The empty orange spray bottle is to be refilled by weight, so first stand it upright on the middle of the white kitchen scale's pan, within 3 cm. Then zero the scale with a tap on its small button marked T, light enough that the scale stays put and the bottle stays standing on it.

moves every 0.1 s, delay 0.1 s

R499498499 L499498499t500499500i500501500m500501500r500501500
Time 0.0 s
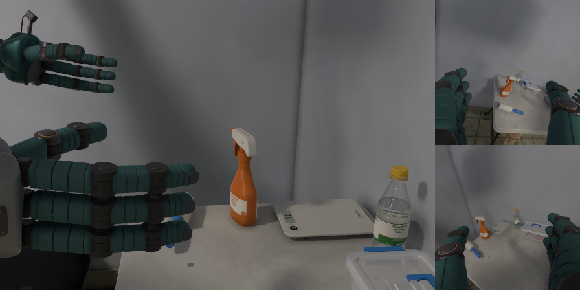C519 R473554388580508559558510419202t500381732i537616735m500616735r463616735e403441303 L424546534599507489492459409202t500620732i537383734m500383734r463383734e330439591

L504502499501501500500
R499499500 L511507499502503501500t500494502i500503501m500503501r500503501
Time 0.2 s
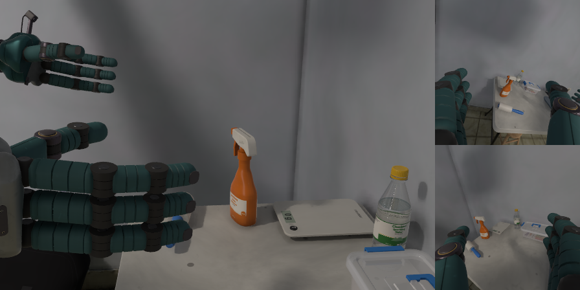C519 R473554388581508559558510419202t500381732i537616735m500616735r463616735e403441303 L426547534599507487491460409202t500619732i537384735m500384735r463384735e330440591

L521514499504506501500t500497500i500503500m500503500r500503500
L529519499505509502500t500495500i500505500m500505500r500505500
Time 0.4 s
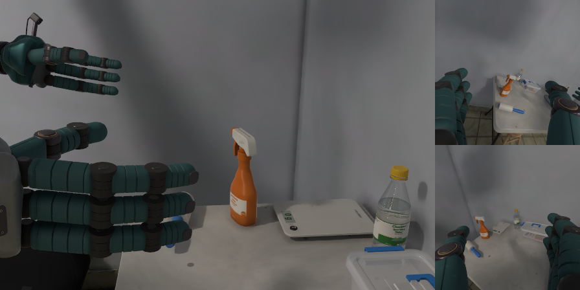C519 R473554388581508559558510419202t500381732i537616735m500616735r463616735e403441303 L431551534598508482486463408200t500615733i537387735m500387735r463387735e334441591

L534523499507511503500t500492499i500510499m500510499r500510499
L537524499509513504500t500490500i500511500m500511500r500511500
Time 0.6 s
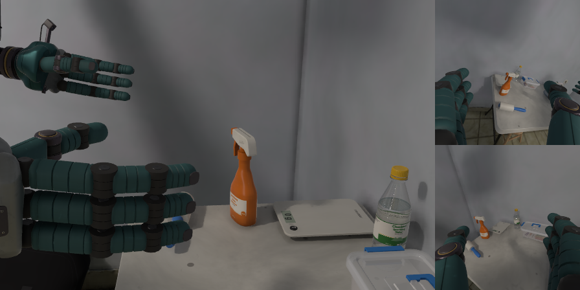C519 R473554388581508559558510419202t500381732i537616735m500616735r463616735e403441303 L437555533596509476480466408193t500612732i537391735m500391735r463391735e339442590

L537524499510514505500t500491500i500511500m500511500r500511500
L536523499511514506500t500493500i500510500m500510500r500510500
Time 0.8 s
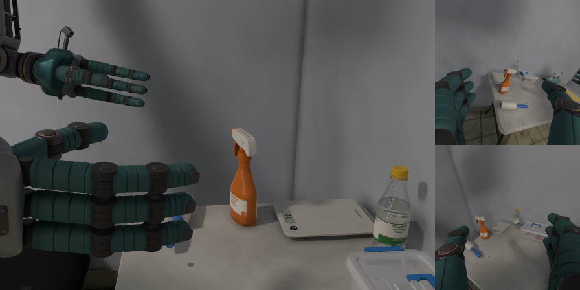C519 R473554388581508559558510419202t500381732i537616735m500616735r463616735e403441304 L446561533593513465470472409179t500606733i537398735m500398735r463398735e346443588

L535521500511513506500t500494500i500511500m500511500r500511500
L534520500511512505500t500494499i500510500m500510500r500510500
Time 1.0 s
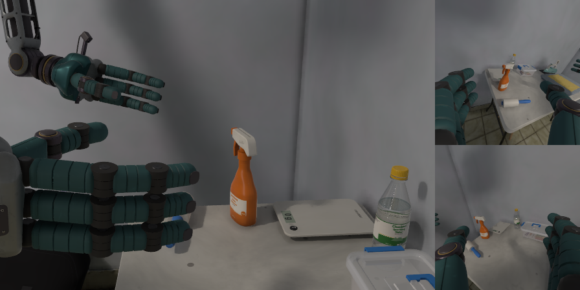C519 R473554388581508559558510419202t500381732i537616735m500616735r463616735e403441303 L456568532587520454458479412167t500601733i537407735m500407735r463407735e353443586

L533520500511513505500t500493499i500511500m500511500r500511500
L532519499511513505500t500492499i500505500m500505500r500505500
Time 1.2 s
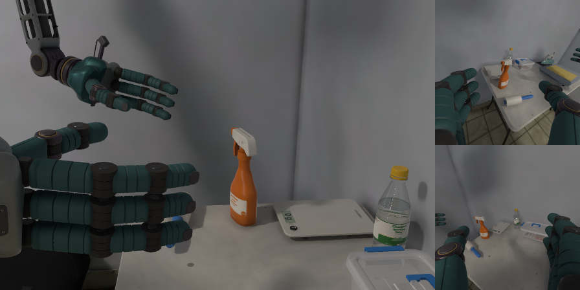C519 R473554388581508559558510419202t500381732i537616735m500616735r463616735e403441303 L463573532580525446448484416156t500597732i537413735m500413735r463413735e360444583

L533519498511512505500t500491500i500508500m500508500r500508500
L533519498511512505500t500491500i500505500m500505500r500505500
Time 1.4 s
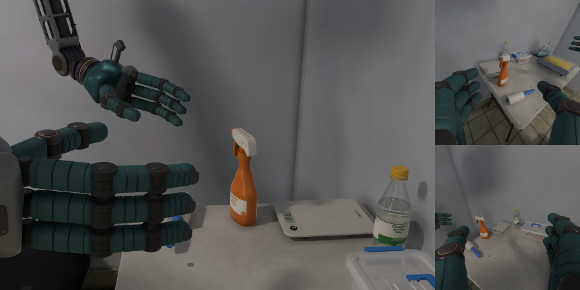C519 R473554388581508559558510419202t500381732i537616735m500616735r463616735e403441303 L468577531575530441442488419151t500594732i537414735m500414735r463414735e367445580

L534520498511513505500t500490500i500505500m500505500r500505500
L535521498511513504500t500490500i500505500m500505500r500505500
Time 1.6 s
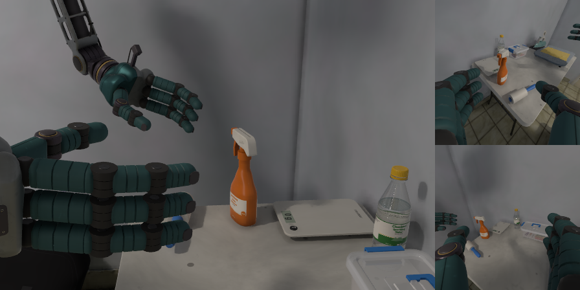C519 R473554388581508559558510419202t500381732i537616735m500616735r463616735e403441303 L477584531565538434431492428140t500587732i537418735m500418735r463418735e375447575

L536522496511512504500t500500501i500502500m500502500r500502500
L537523496512512504500t500494501i500506500m500506500r500506500
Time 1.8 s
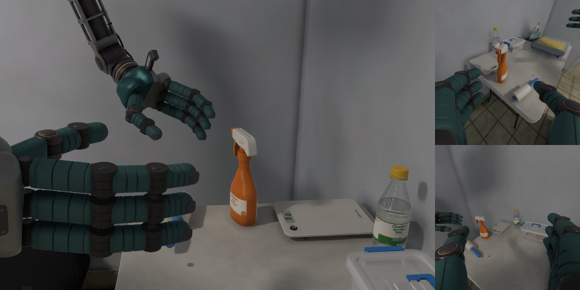C519 R473554388581508559558510419202t500381732i537616735m500616735r463616735e403441303 L485590530556544430424495435137t500586732i537420735m500420735r463420735e384452570

L538525494512512503500t500499500i500502500m500502500r500502500
L539527491511511503500t500496499
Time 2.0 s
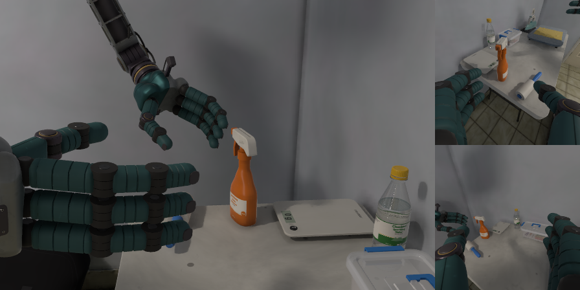C519 R473554388581508559558510419202t500381732i537616735m500616735r463616735e403441303 L493596529547551428417497444132t500583733i537423735m500423735r463423735e393457563

L536527488509509502500t500498499i500501500m500501500r500501500
L530525487508506501500t500491500i500505500m500505500r500505500
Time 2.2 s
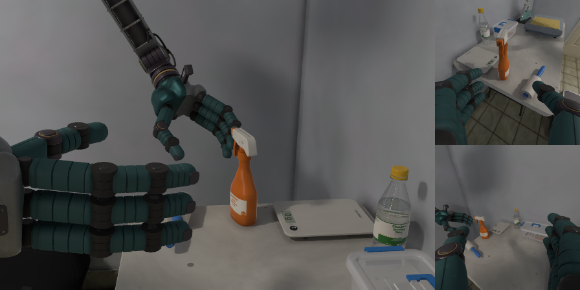C519 R473554388581508559558510419202t500381732i537616735m500616735r463616735e403441303 L501602526539556427413498452130t500581732i537423735m500423735r463423735e402466556

L521521488506503500500t500499500i500501500m500501500r500501500e514523484
L513515489i500498500m500498500r500498500e507517492
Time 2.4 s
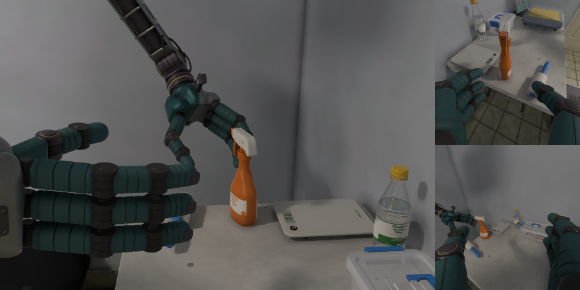C519 R473554388581508559558510419202t500381732i537616735m500616735r463616735e403441303 L505607523536558427411499454125t500578732i537425735m500425735r463425735e406472552

R498498500 L506508494i500497500m500497500r500497500
L501502497
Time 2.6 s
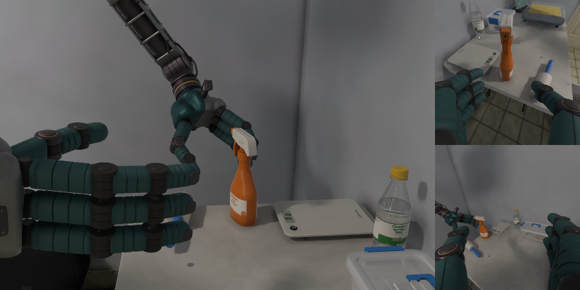C519 R473554388581508559558510419202t500381732i537616735m500616735r463616735e403441303 L506608522537558428411499454129t500580732i537423735m500423735r463423735e407475551

hold
hold
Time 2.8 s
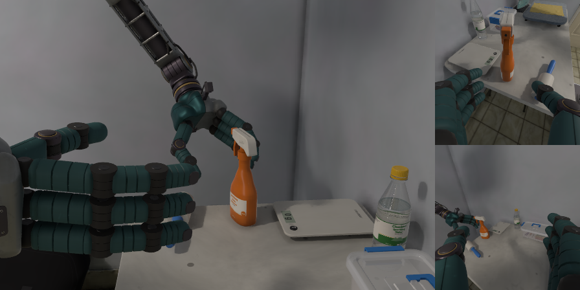C519 R473554388581508559558510419202t500381732i537616735m500616735r463616735e403441303 L506609522538558428412500453129t500581732i537423735m500423735r463423735e406474551

hold
R499498499
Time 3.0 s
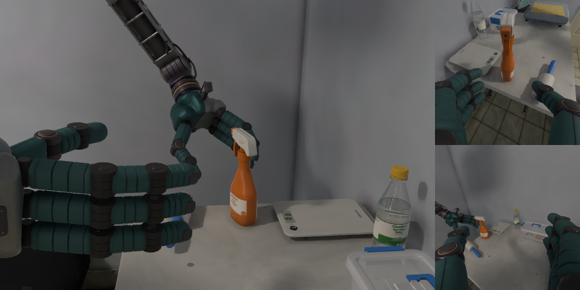C519 R473554388580508559558510419202t500381732i537616735m500616735r463616735e403441303 L506609522539558429412500452129t500581732i537423735m500423735r463423735e406473551

hold
L498497501
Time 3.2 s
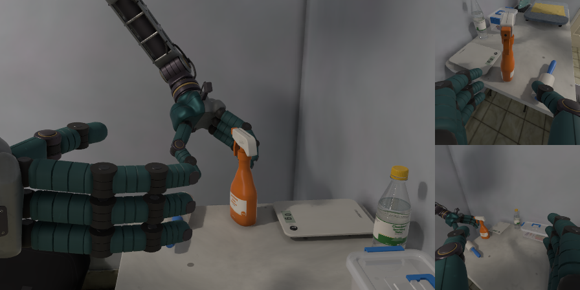C519 R473554388580508559558510419202t500381732i537616735m500616735r463616735e402441303 L506609522539558429412500452129t500581732i537423735m500423735r463423735e406473551

hold
L498497500
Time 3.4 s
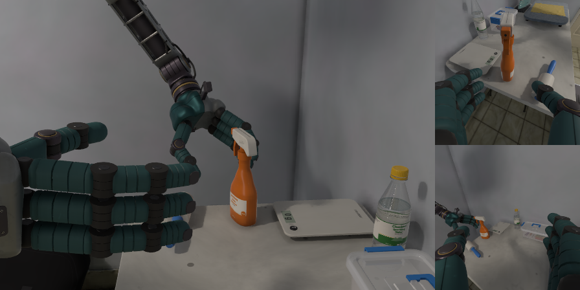C519 R473554388580508559558510419202t500381732i537616735m500616735r463616735e402441303 L506609522539558429412500452130t500581732i537423735m500423735r463423735e406473551

R499499500
hold
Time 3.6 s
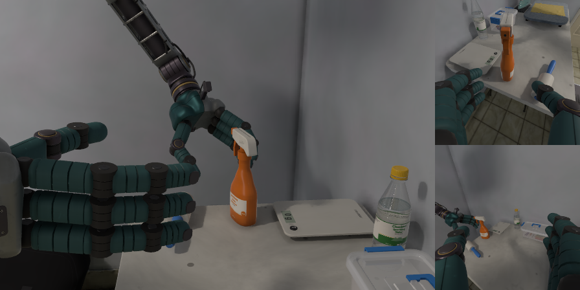C519 R473554388580508559558510419202t500381732i537616735m500616735r463616735e403441303 L506608522539558429412500452130t500581732i537423735m500423735r463423735e406473551

L500499499t500496500i500502500m500502500r500502500
L503501493t500493500i500505500m500505500r500505500
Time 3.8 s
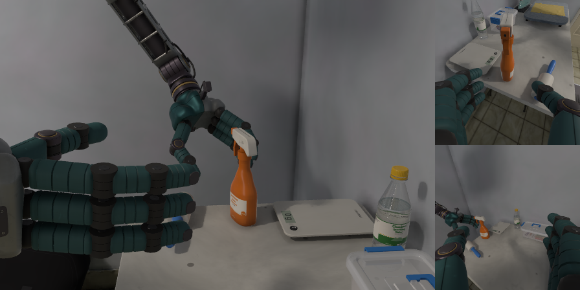C519 R473554388580508559558510419202t500381732i537616735m500616735r463616735e403441303 L506609522539558429412500452127t500579732i537423735m500423735r463423735e406473551

L506504486t500491500i500507500m500507500r500507500
L511507478t500490500i500511500m500511500r500511500
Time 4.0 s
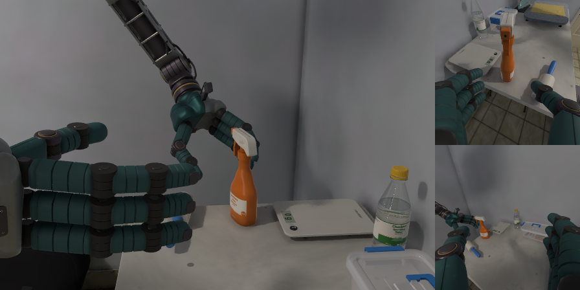C519 R473554388581508559558510419202t500381732i537616735m500616735r463616735e403441303 L508610518539558429412500453118t500574732i537428735m500428735r463428735e407474550

L513510473500499500500t500492500i500512500m500512500r500512500
L515510471t500494500i500512500m500512500r500512500
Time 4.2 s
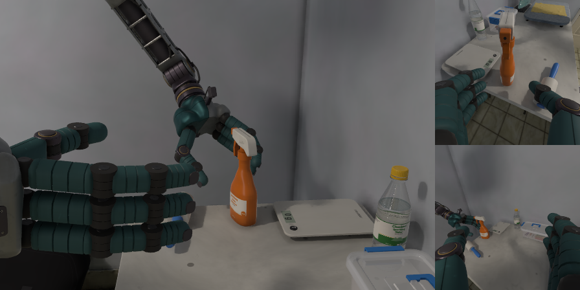C519 R473554388581508559558510419202t500381732i537616735m500616735r463616735e403441303 L510612514538558428412500452108t500570732i537434735m500434735r463434735e409477547

L515510471t500491500i500512500m500512500r500512500
L514509473t500489500i500512500m500512500r500512500
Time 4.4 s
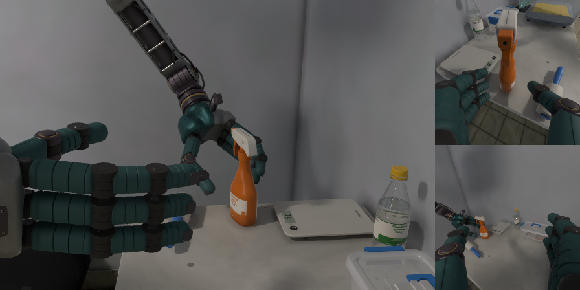C519 R473554388580508559558510419202t500381732i537616735m500616735r463616735e403441303 L514615507538558428412499452098t500567732i537441735m500441735r463441735e412479543

L511508477t500488500i500512500m500512500r500512500e506514490
L509505483500499499500t500488500i500512500m500512500r500512500
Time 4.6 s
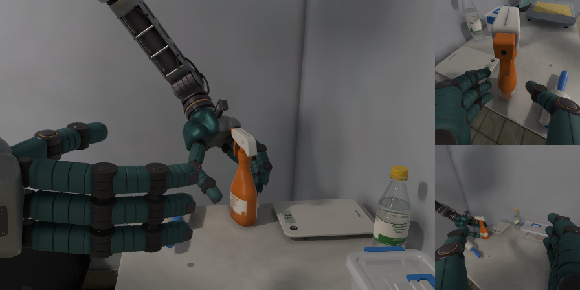C519 R473554388580508559558510419202t500381732i537616735m500616735r463616735e402441303 L518618501539558428412499452080t500558732i537450735m500450735r463450735e413482541

L505503489t500488500i500512500m500512500r500512500
R499498501 L502500494t500488500i500512500m500512500r500512500
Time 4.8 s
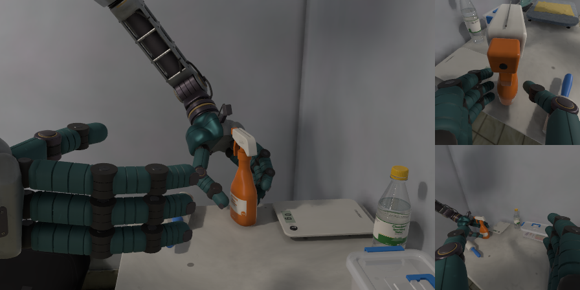C519 R473554388580508559558510419202t500381732i537616735m500616735r463616735e402441303 L518618499539558428412499452070t500553732i537455735m500455735r463455735e414484539

Lt500487500i500512500m500512500r500512500
Lt500487500i500512500m500512500r500512500
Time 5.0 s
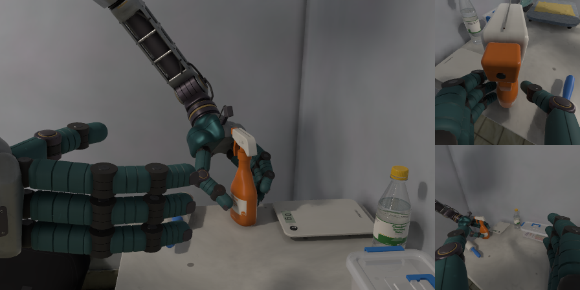C519 R473554388580508559558510419202t500381732i537616735m500616735r463616735e402441303 L519619499539558429412500452055t500546732i537462735m500462735r463462735e414484539

L499499501t500487500i500505500m500505500r500505500
Lt500492500i500505500m500499500r500498500
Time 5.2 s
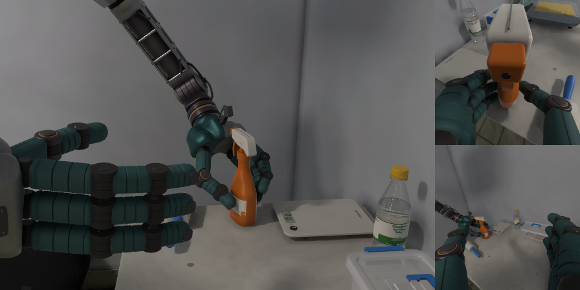C519 R473554388580508559558510419202t500381732i537616735m500616735r463616735e402441303 L519619499539558429412500452046t500540733i537468735m500466735r463465735e414483539

R499498500 Lt500496499i500501500m500503499r500503499
L499499500t500491497i500504499m500508498r500508498
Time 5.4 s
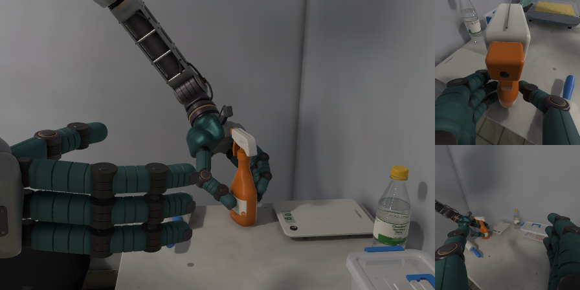C519 R473554388580508559558510419202t500381732i537616735m500616735r463616735e402441303 L519619499539558429412500452046t500540733i537470734m500466735r463465735e414483539

Lt500485494i500507497m500513496r500513496
L499498500t500482493i500508497r500513496
L500491500t500481494m500513497r500513497
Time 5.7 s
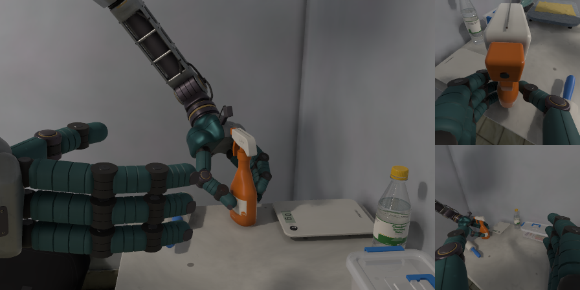C519 R473554388580508559558510419202t500381732i537616735m500616735r463616735e402441303 L519619499539558429412500452045t500539732i537471734m500466735r463466735e414483539

R498498500 L502482500
L509472499500496500500
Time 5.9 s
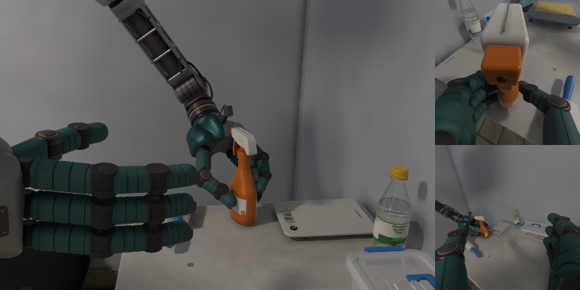C519 R473554388580508559558510419202t500381732i537616735m500616735r463616735e402441303 L520615499540558429413500451044t500539732i537471734m500466735r463466735e414481539

L515467498500490500500
L524471496500486500500
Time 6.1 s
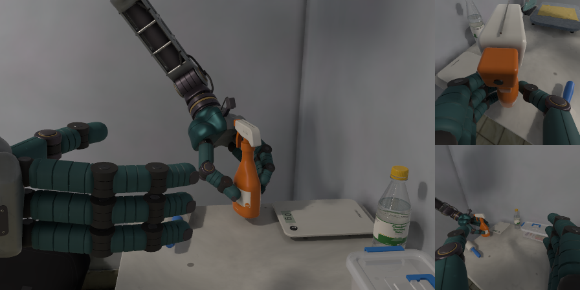C519 R473554388580508559558510419202t500381732i537616735m500616735r463616735e402441303 L523610499545558432417500445044t500539732i537471734m500466735r463466735e414473540

L530480495500484500500e500484498
L533488494500482500500e501494499
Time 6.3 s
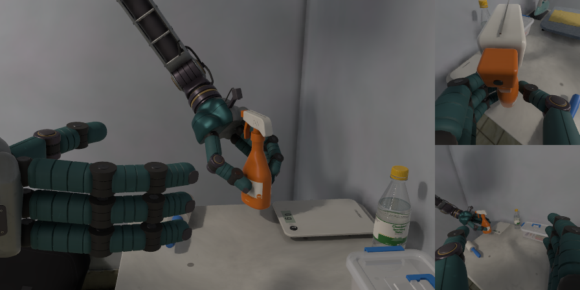C519 R473554388580507559558510419202t500381732i537616735m500616735r463616735e402441303 L532605497555558440426500432044t500539732i537471734m500467735r463466735e414469540

L533493496500481499500
L531496496500481499500
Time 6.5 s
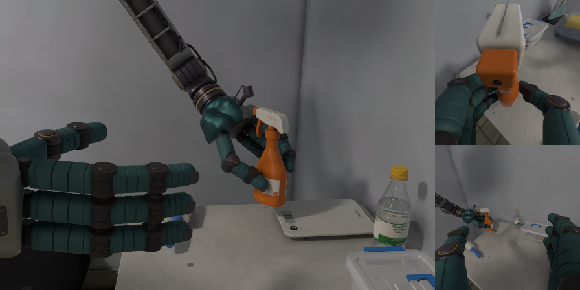C519 R473554388580508559558510419202t500381732i537616735m500616735r463616735e403441303 L540605496563558448437500423044t500539732i537471734m500466735r463466735e414468540

L530496496500481499500
L524496496500485499500
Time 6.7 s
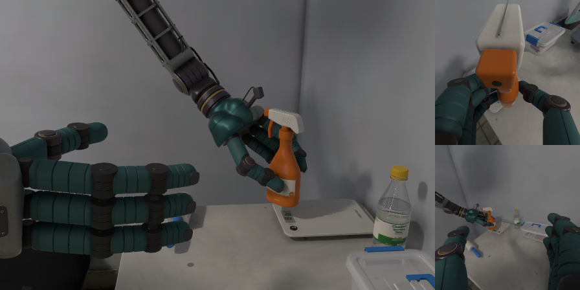C519 R473554388580508559558510419202t500381732i537616735m500616735r463616735e403441303 L545605496568558455445499416044t500539732i537471734m500466735r463466735e413469540

L518496498500489499500e496516507
L515497499500490499500e496519508
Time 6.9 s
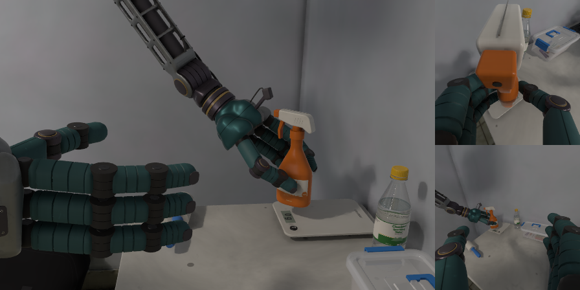C519 R473554388580508559558510419202t500381732i537616735m500616735r463616735e402441303 L550605495571559461453500412044t500539732i537471734m500466735r463466735e413471541

L514497498500490499500e503512496
L517496497500490498500e516501474
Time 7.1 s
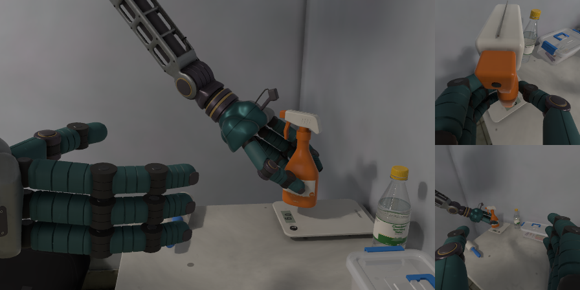C519 R473554388581508559558510419202t500381732i537616735m500616735r463616735e402440303 L554605495574559468461499408044t500539732i537471734m500466735r463466735e413473541

L521499497500489499500e525495454
L526498496501488499500e526496447
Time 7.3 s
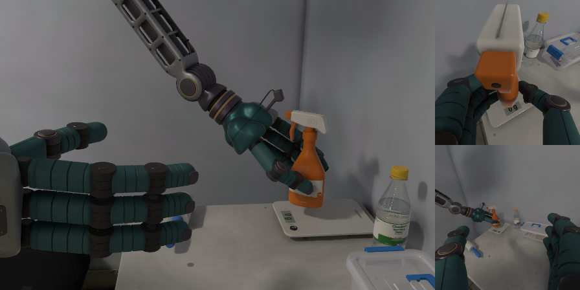C519 R473554388581508559558510419202t500381732i537616735m500616735r463616735e402441303 L559606494577558473468498405044t500539732i537471734m500466735r463466735e417472533

R499499500 L528501497502489499500
L529504499502490499500
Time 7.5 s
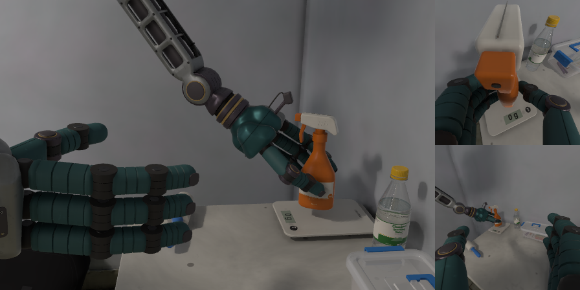C519 R473554388580508559558510419202t500381732i537616735m500616735r463616735e402441303 L566607494579558479475499403044t500539732i537471734m500466735r463466735e421473525

L521508499501493499500
L511509499501496499500
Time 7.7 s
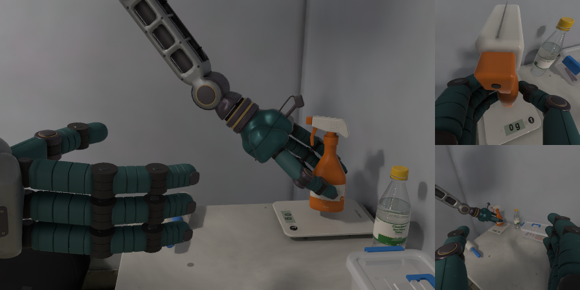C519 R473554388581508559558510419202t500381732i537616735m500616735r463616735e402441303 L570610493579559482479499402044t500539732i537471734m500466735r463466735e423477519

L504505501
R498498501
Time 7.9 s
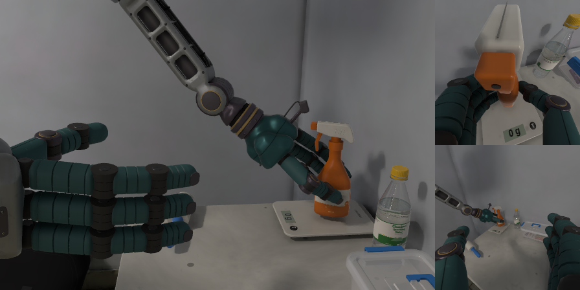C519 R473554387581508559558510419202t500381732i537616735m500616735r463616735e402441303 L571612493579559483479499402044t500539732i537471734m500466735r463466735e424480517

hold
L499495501
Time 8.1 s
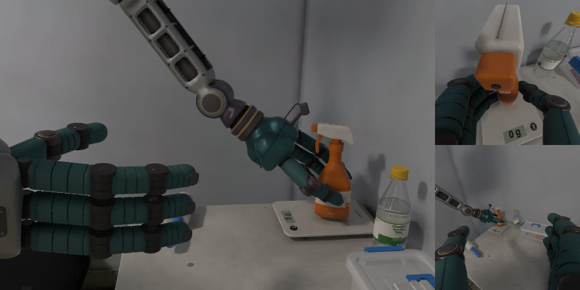C519 R473554387581508559558510419202t500381732i537616735m500616735r463616735e402441303 L571612493580558483479500402044t500539732i537471734m500466735r463466735e424479516

R499498501
hold
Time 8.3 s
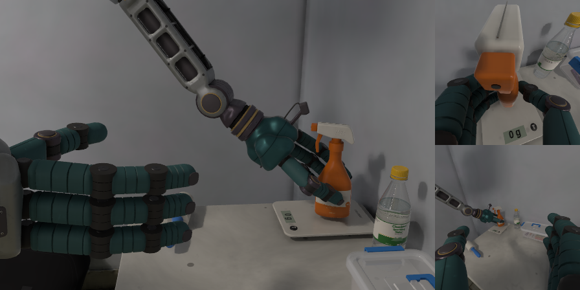C519 R473554388580508559558510419202t500381732i537616735m500616735r463616735e402441303 L571612493580558483480500402044t500539732i537471734m500466735r463466735e425479516

L499499502
L499501505
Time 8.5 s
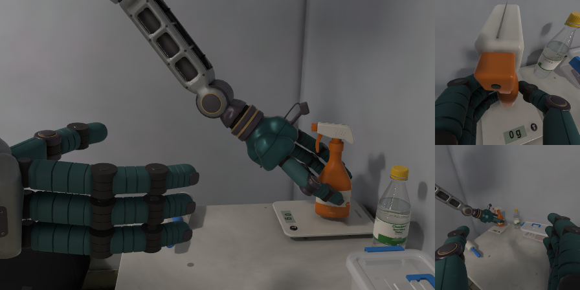C519 R473554388580508559558510419202t500381732i537616735m500616735r463616735e402441303 L571612494580558484480500402044t500539732i537471734m500466735r463466735e425480516

L499503506i500506499m500513496
L499503505t500483495i500505499m500512496r500511496
